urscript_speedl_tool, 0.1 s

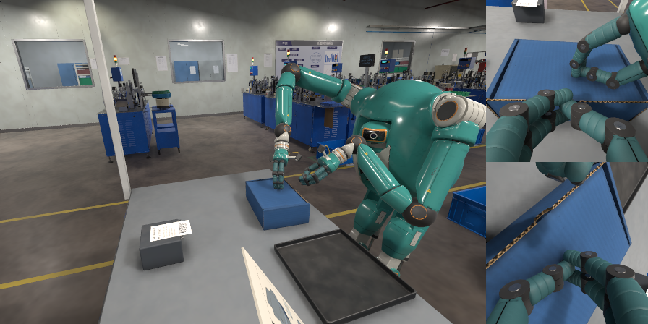R 126 416 900, -14 77 -62, -30 -63 -72, 0, tips 0 0 143, 12 4 146, -12 4 146. L 216 389 887, -84 53 -13, -17 -3 98, 0, tips 0 1 143, 12 -2 145, -12 -1 145. Base. Camera 1304, -1 33 94, 100 3 0

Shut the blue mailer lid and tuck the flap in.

speedl(in_tool([0.004, 0.021, -0.029, -0.01, 0.03, 0.02]), a=5) # right
rq_move(255) # right
set_thumb([0.000, -0.013, 0.008]) # right
set_index([0.000, 0.000, 0.000]) # right
set_middle([0.000, 0.010, 0.007]) # right
speedl(in_tool([0.000, 0.000, 0.000, 0.00, 0.00, 0.00]), a=5) # left
rq_move(255) # left
set_thumb([0.000, 0.000, 0.000]) # left
set_index([0.000, 0.000, 0.000]) # left
set_middle([0.000, 0.000, 0.000]) # left
set_base([0.000, 0.000, 0.00])
